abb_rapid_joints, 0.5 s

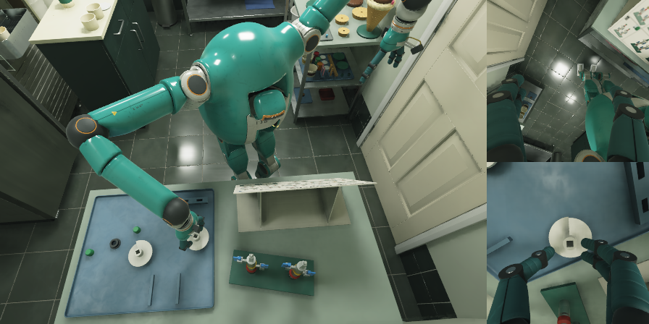R joints 62 104 -76 114 95 -63 -100, 335 -465 72, 0 0 -100, -57 82 0, 40, tips 0 -29 145, 12 28 146, -12 28 147. L joints 9 132 21 115 -44 88 -55, 300 321 360, 0 0 -100, 0 -100 0, 126, tips 0 75 145, 12 -74 147, -12 -74 147. Torso joints 484. Base. Camera 636 -427 939, -44 26 -86, 56 83 -3
T_ROB_R: MoveAbsJ [61.6,103.5,-75.9,113.7,95.4,-63.2,-100.0], vmax, fine, tool0;
T_ROB_R: g_MoveTo 40.0;
T_ROB_R: Set_thumb [0.0,-29.1,145.4];
T_ROB_R: Set_index [11.5,27.8,146.4];
T_ROB_R: Set_middle [-11.5,28.1,146.7];
T_ROB_L: MoveAbsJ [9.1,132.1,20.8,115.2,-43.7,88.0,-55.4], vmax, fine, tool0;
T_ROB_L: g_MoveTo 126.1;
T_ROB_L: Set_thumb [0.0,75.1,145.5];
T_ROB_L: Set_index [11.5,-74.1,146.5];
T_ROB_L: Set_middle [-11.5,-74.1,146.5];
Set_torso [483.9];
Set_base [0.0,0.0,0.0];

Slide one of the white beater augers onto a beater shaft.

T_ROB_R: MoveAbsJ [60.8,103.0,-76.2,113.9,94.4,-62.1,-99.4], vmax, fine, tool0;
T_ROB_R: g_MoveTo 39.7;
T_ROB_R: Set_thumb [0.0,-29.2,145.3];
T_ROB_R: Set_index [11.5,27.9,146.3];
T_ROB_R: Set_middle [-11.5,28.2,146.6];
T_ROB_L: MoveAbsJ [9.0,132.2,20.8,115.1,-43.7,87.9,-55.4], vmax, fine, tool0;
Set_base [0.1,0.0,0.0];
